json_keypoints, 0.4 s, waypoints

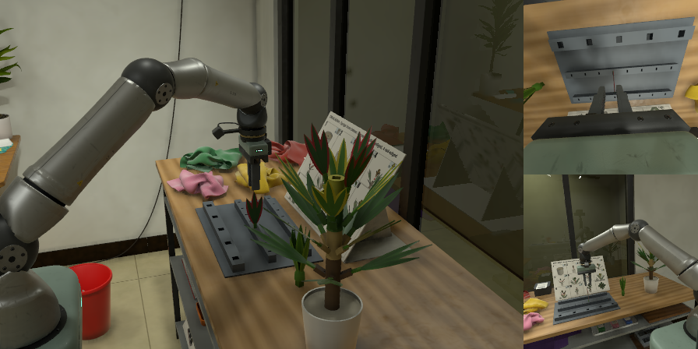R 582 357 158, 0 -1 -100, 0 100 -1, 20. Base. Camera 230 -918 703, 26 89 -37, 96 -29 -2
{"arm": {"points": [582.2, 358.1, 278.5, 582.4, 336.9, 158.7, 582.4, 376.6, 158.3]}, "base": [0.0, 0.0, 0.000]}

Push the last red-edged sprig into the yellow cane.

{"arm": {"points": [582.8, 363.1, 270.3, 583.2, 343.3, 150.3, 583.1, 383.0, 150.3]}, "base": [0.0, -0.2, 0.000]}
